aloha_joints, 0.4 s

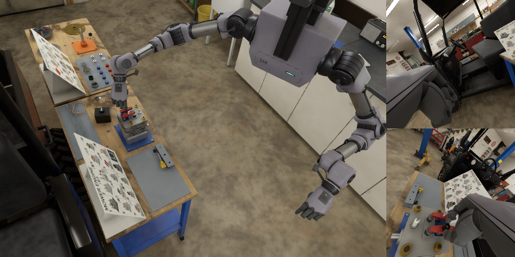R joints 0 60 77 92 -62 -60, 420 -583 222, -1 0 -100, 78 63 -1, 4, tips 15 33 124, 22 60 126, 5 44 74, -11 40 66, -27 38 59. L joints -25 42 124 23 -36 24, 436 359 280, 32 -14 -94, -94 9 -34, 0, tips 21 -44 80, 20 -47 125, 5 -44 74, -11 -40 66, -27 -37 60. Torso joints 676. Base. Camera 1036 167 1256, -55 -30 -78, -57 82 9
[-0.430, 0.730, 2.160, 0.399, -0.627, 0.425, 0.00, 0.021, -0.044, 0.080, 0.020, -0.047, 0.125, 0.005, -0.044, 0.074, -0.011, -0.040, 0.066, -0.027, -0.037, 0.060, 0.000, 1.052, 1.342, 1.610, -1.085, -1.051, 0.04, 0.015, 0.033, 0.124, 0.022, 0.060, 0.126, 0.005, 0.044, 0.074, -0.011, 0.040, 0.066, -0.027, 0.038, 0.059, 0.676, 0.000, 0.000, 0.000]

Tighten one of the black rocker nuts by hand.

[-0.430, 0.729, 2.161, 0.399, -0.628, 0.425, 0.00, 0.021, -0.045, 0.081, 0.021, -0.047, 0.125, 0.005, -0.044, 0.074, -0.011, -0.040, 0.066, -0.027, -0.037, 0.060, -0.135, 1.105, 1.455, 1.563, -0.882, -0.780, 0.00, 0.016, 0.040, 0.122, 0.021, 0.050, 0.122, 0.005, 0.043, 0.071, -0.011, 0.040, 0.063, -0.027, 0.037, 0.058, 0.676, 0.000, 0.000, 0.000]
